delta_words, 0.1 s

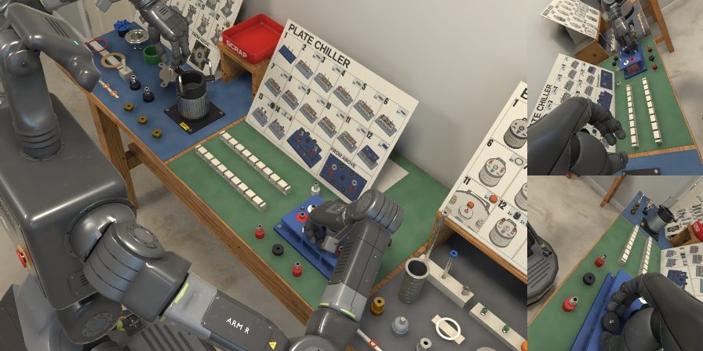R 128 1024 721, 0 100 0, -65 0 76, 28, tips 15 26 124, 24 68 126, 6 69 125, -10 40 66, -21 39 59. L -217 838 1111, 0 100 0, -87 0 49, 14, tips 15 -32 124, 24 -61 126, 6 -61 125, -10 -40 66, -22 -40 59. Base. Camera 1103, 0 75 67, 100 0 0

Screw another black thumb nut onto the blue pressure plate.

R left 3 up 12 away 2 ccw 1 open 5t500495500i500505500m500504500r500500499l500500500 L right 0t500500500i500500500m500501500r500500500l500500500 B500500500
